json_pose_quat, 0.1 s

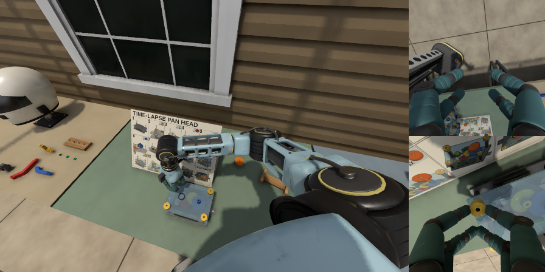R 408 -54 86, -6 11 -99, -92 -40 1, 17, tips 18 -15 130, 19 18 130, -19 5 128, -19 -5 128. L 236 473 371, 0 0 -100, 82 57 0, 40, tips 19 28 131, 19 -28 131, -19 -28 131, -19 27 131. Base. Head -30 48. Camera 121 -38 676, 58 -34 -74, -50 -87 0
{"right": {"position": [0.408, -0.054, 0.086], "rotation": [0.028, -0.833, 0.549, 0.053], "gripper": 0.017, "thumb": [0.018, -0.015, 0.130], "index": [0.019, 0.018, 0.130], "middle": [-0.019, 0.005, 0.128], "ring": [-0.019, -0.005, 0.128]}, "left": {"position": [0.236, 0.473, 0.371], "rotation": [0.002, 0.462, 0.887, 0.000], "gripper": 0.040, "thumb": [0.019, 0.028, 0.131], "index": [0.019, -0.028, 0.131], "middle": [-0.019, -0.028, 0.131], "ring": [-0.019, 0.027, 0.131]}, "base": [0.000, 0.000, 0.000], "head": [-0.524, 0.838]}

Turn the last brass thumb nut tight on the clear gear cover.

{"right": {"position": [0.413, -0.053, 0.087], "rotation": [0.035, -0.740, 0.670, 0.048], "gripper": 0.002, "thumb": [0.018, 0.002, 0.122], "index": [0.019, -0.009, 0.117], "middle": [-0.019, -0.013, 0.117], "ring": [-0.019, 0.013, 0.117]}, "left": {"rotation": [0.002, 0.462, 0.887, 0.001], "ring": [-0.019, 0.029, 0.131]}}
